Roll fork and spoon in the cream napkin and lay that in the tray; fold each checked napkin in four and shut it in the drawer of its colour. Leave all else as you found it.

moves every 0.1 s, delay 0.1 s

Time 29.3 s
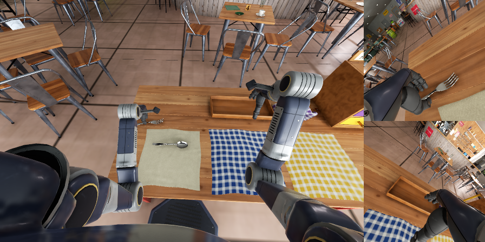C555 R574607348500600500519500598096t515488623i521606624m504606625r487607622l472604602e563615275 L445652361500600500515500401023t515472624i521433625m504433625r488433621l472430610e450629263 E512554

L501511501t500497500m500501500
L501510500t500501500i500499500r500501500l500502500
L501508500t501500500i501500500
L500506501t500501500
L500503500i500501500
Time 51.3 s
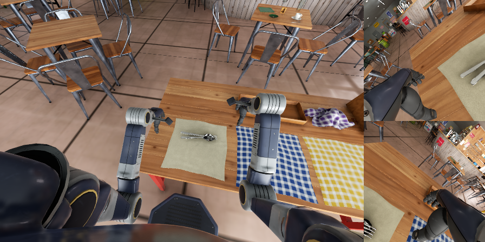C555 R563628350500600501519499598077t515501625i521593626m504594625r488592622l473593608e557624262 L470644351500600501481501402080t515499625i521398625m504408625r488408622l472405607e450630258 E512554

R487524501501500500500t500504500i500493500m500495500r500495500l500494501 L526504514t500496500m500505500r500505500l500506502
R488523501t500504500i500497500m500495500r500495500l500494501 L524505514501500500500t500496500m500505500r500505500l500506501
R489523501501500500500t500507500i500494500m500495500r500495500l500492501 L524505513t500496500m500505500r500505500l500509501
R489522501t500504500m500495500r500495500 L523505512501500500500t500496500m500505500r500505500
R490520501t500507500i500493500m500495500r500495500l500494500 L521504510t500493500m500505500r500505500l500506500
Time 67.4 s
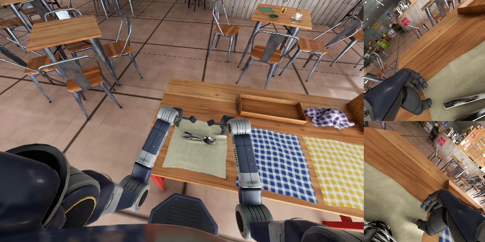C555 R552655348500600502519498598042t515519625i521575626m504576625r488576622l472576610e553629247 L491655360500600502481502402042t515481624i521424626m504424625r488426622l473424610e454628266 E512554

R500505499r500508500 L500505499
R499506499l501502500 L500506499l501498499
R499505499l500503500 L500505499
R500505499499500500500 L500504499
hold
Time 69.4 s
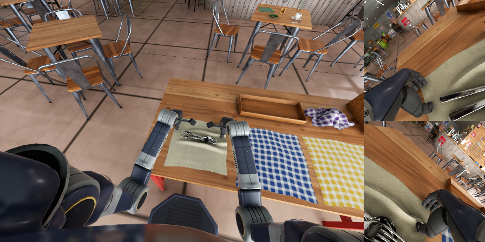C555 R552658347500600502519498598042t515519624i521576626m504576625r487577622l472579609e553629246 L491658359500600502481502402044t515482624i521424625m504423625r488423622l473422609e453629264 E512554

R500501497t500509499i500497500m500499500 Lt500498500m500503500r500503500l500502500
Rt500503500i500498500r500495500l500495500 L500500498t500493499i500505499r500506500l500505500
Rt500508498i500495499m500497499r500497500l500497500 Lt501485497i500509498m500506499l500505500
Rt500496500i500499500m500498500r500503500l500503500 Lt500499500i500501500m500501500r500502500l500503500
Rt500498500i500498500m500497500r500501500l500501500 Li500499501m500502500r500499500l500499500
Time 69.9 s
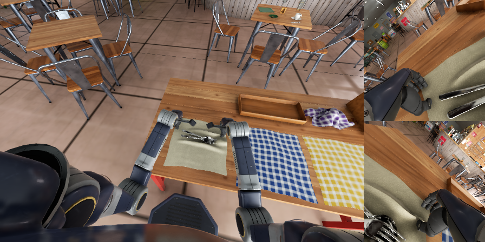C555 R552659347500600501519499598032t515525623i521572625m504574625r488571622l472573609e553629245 L491659359500600502481502402025t516470623i521432624m504428625r488430622l472428609e453629264 E512554

Rt500501500m500500501r500498500l500498500
Rt501508499i500496499m500499500 L499499499
Rt501514498i500493499m500498499r500496500l500496500 Lt500502501
Rt501510498i500494499
Rt500504500i500497500m500498500r500497500l500497500 L500500499
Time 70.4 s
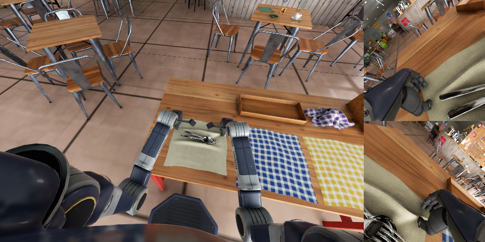C555 R552659347500600501519499598019t516535622i521566624m504571624r488568622l472570609e553629245 L491658359500600502481502402034t515477624i521429625m504428625r488428622l472426609e453629264 E512554

Rt500498501m500498500r500497500l500497500
Rt499496501i500501500r500497500
Rt499496501r500497500l501497500
hold
Rt499489502i500505501m500502501r500507500l500507500
Rt500487502i500505501r500508500l500508500
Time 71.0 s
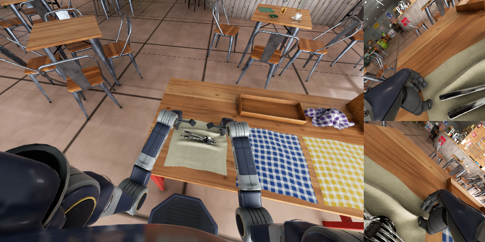C555 R552659347500600501519498598021t515532623i521566624m504569624r488564622l473566609e553629245 L491658359500600502481502402033t515477625i521429625m504428625r488428622l472426609e453629264 E512554

Rt500486502 Lt500502500
Rt500490501
Rt500492500
Rt500495500
Rt500497500
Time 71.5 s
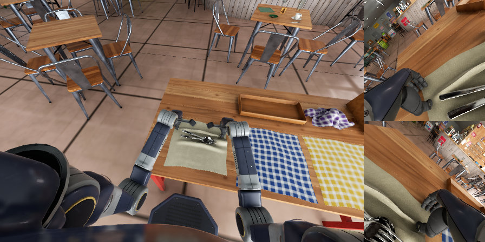C555 R552658347500600501519499598037t515519625i521571625m504571625r488572622l473574609e553629245 L491658359500600502481502402034t515477624i521429625m504428625r488428622l472426609e453629264 E512554

Rt500497500i500501500r500501500l500501500 Lt500503500i500499500
R499498498t500499500 L500498499
R499494497m500501500 L500494499t500503500m500499500r500499500l500499500
R499490498t500503500 L500490500t500501500
R500490498t500502500i500503500m500503500r500502500l500503500 L500490501i500499500m500498500r500498500l500498500
R500493497t500499500i500505500m500505500r500505500l500505500 L500493501t500503500i500495500m500496500r500495499l500496500
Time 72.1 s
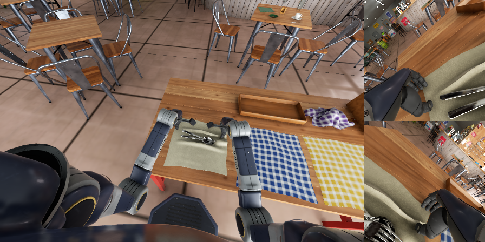C555 R552656346500600501519499598039t515518624i521572625m504572625r488573622l472574609e553629245 L491656359500600502481502402037t515480624i521428625m504427625r488427622l472425609e454629265 E512554

R500496496t500501500i500502500m500502500r500502500l500502500 L501497502t500501500i500498500m500499500r500499499l500499500
R499499494t500494500i500507500m500507500r500507500l500507500 L501499504t500507500i500493500m500493500r500493500l500493500
R499500493t500499500i500502500m500502500r500502500l500503500 L502500505t500501500i500498500m500497500r500498500l500498500
R499500493t500492500i500508500m500508500r500508500l500508500 L501499504t500508500i500492500m500492500r500491500l500491500
R499499495t500493500i500506500m500507500r500507500l501504500 L501499503t500507500i500493500m500493500r500493500l501496501
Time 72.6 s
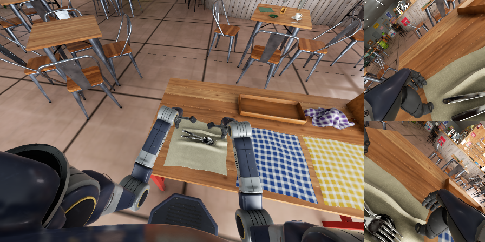C555 R551655344500600502519498598048t515515624i521579625m504579626r487579622l472582610e553629243 L492655361500600502481502402048t515484624i521422626m504421625r488421622l472419609e455628267 E512554

R499501497i500506500m500506500 L500501502
R499503498l500502500 L500503500l500498500
R500506499 L500506499
R500509499 L500509499
R500509499 L500509499
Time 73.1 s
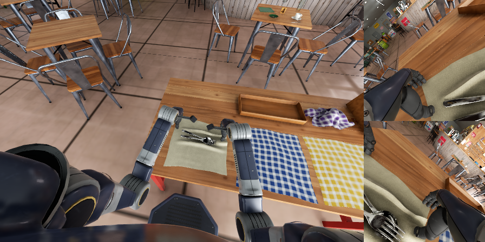C555 R551657343500600501519499598061t515509624i521585625m504585626r487586622l472588610e553629242 L492657362500600502481502402061t515491624i521415626m504415625r488414622l472413609e455628267 E512554

R500508499 L500507499
R500505499 L499505499
hold
L499505499
Lt501501500
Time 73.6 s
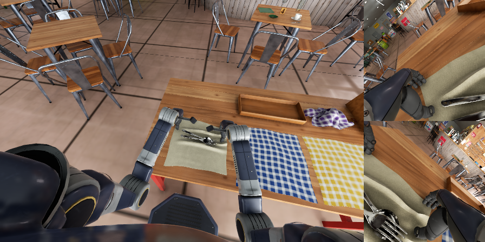C555 R551659343500600502519498598062t515508624i521585625m504585626r487586622l472588610e553629242 L492659362500600502481502402062t514491624i521415626m504415625r488414622l472413609e455628268 E512554

hold
L499504498t501500501
R500503499t501502500i500499500m500499500r500499500l500501500 L499503498t501498501m500501500r500501500
Rt501506500i500497500r500494500l500494500 L499502498t501495500i500502500r500505500l500505500
Rt501513500i499493500m500497500 Lt501487499i500506500m500503500
R500503498t501521498i499490499m500494499r500495500l500494499 Lt501479497i500510499m500505499r500504500
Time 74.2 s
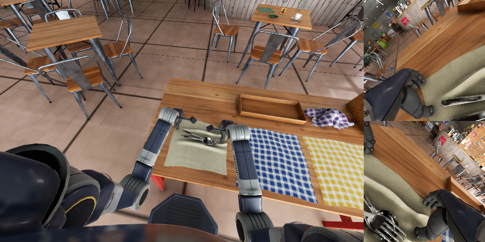C555 R551659343500600501519499598058t515510624i521582625m504584625r487581622l473583610e553629242 L492659362500600501481501402057t515489624i521417626m504416625r488418622l472417610e455628267 E512554

Rt501520498i500491499m500494499r500496500l500497499 Lt501478497i500511499m500507499r500503500l500503500
R500503499t501519497i500491499m500492499r500494500l500495500 L500502499t501482497i500510499m500508499r500506500l500506500
R500502499t501508499m500494500r500493500l500494500 L500501498t500494499m500506500r500508500l500506500
R500502497t500502500i500497500 L500501496t500501501i500503500r500505500l500505500
R499501495t499494502i500501501r500499500l500499500 L499500496t499508502i500499500m500501501l500502500
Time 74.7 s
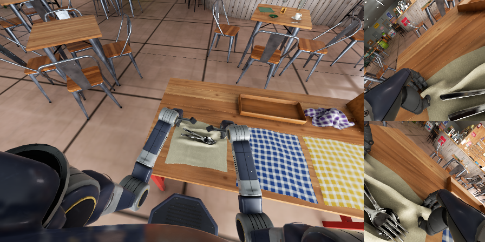C555 R551659343500600502519498598026t516532622i521570624m504574624r487573622l472575609e553629241 L492659361500600502481502402025t516467622i521429624m504425624r488426622l472424609e454629266 E512554

R499501495t499488502i500504501m500500501r500502500l500502500 L499500495t499512503i500496501r500498500l500499500
R499501495t499490502i500501501m500498501r500500499l501500500 L499501496t499509502i500499501m500502501r500501500l500501500
R499502495t499491501r500499500l500499500 L499501496t500508502r500501500
R499502495t500495501i500499500m500499500r500499500l500499500 L499502495t500505501i500501500m500501500r500501500l501500500
R499502495t500499501i500499500r500494500l500494500 L499502494t500501501i500501500r500506500l500506500
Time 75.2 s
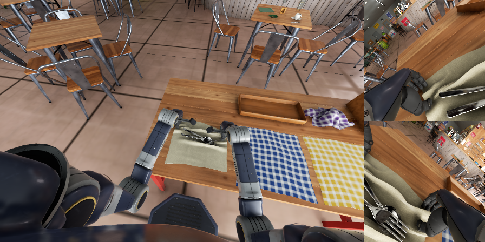C555 R551659341500600502519498598034t515523624i521572626m504573625r488573622l473575609e553630240 L492659360500600502481502402033t515476624i521428625m504427625r488427622l472425609e454629265 E512554

R499502494t501509499i500495499m500497499 L499502494t501491498i500505499m500503499
R499502494t502519496i500490498m500495499 L499502495t502482496i500510498m500505499
R499502494t503526491i500485496m500492498r500497500l500497500 L499502495t503475491i499515496m500508498r500502500
R499502496t502522492i500487497m500492498r500497500l500497500 L499501495t502479493i499512497m500507499r500502500l500502500
R499501496t501513495i500491498m500493499r500496500l500495500 L499500495t501487495i500509498m500507499r500504500l501504500
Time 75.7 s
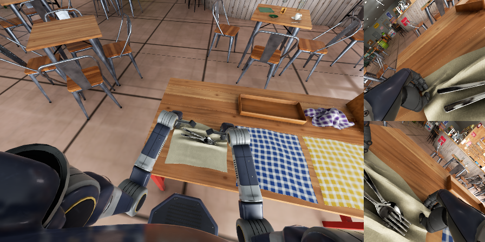C555 R551659339500600502519498598001t517547618i521559623m504565623r488566621l473568609e552630237 L491659357500600502481502402000t518452617i520441622m504435623r488433622l472431609e453629263 E512554

R499500495i500493499m500495500r500496500 L500499495t499499501i500503500m500503500r500504500l501505500
R499500495t501507498i500492498m500496500r500496500l500496500 L500499496t497518508i501497503m500501502r500504500
R499500496t501509496i499490497m500496499r500496500l500496500 L499499496t498516507m500501502r500504500l500504500
R499501496t501510496m500496499r500496500l500496500 L499500496t499511505i500499502m500502502r500504500l500503500
Ri499489497r500497500l500497500 L499501497t500501502i500503501m500504501r500504500l500504500
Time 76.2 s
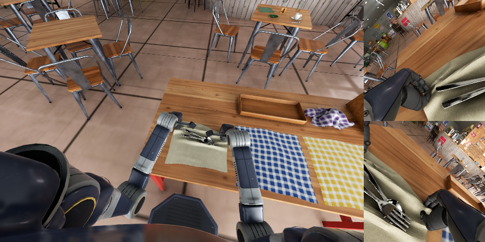C555 R550659337500600502519498598000t517548619i521560624m504559623r488560621l472562609e552630236 L491659356500600502481502402009t515463623i521440625m504438625r488439622l473438609e452629261 E512554

R500501497t501510496m500497500r500497500l500498500 L499501497t500500501m500505500r500503500
Rt501511496i500487496m500497500l500498500 Lt501491497i500506498m500503499r500505500l500505500
R500502498t501512495m500496499r500498500l500498500 Lt502480492i499511495m500506497r500506500l500506500
Ri499486495r500498500l500498500 Lt503474488i499514494m500507497
R499502498t501513494i499485495m501496499r500498500l500498500 L500500499
